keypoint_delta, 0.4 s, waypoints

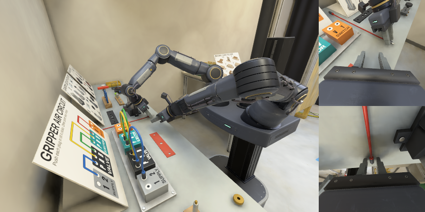R -81 450 830, 47 85 24, -46 0 89, 26. L -36 409 706, -67 59 46, 57 0 82, 40. Base. Camera 468, -2 42 91, 100 4 0

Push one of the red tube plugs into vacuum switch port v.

R500500500489500523512500477 L500500500 B500500500
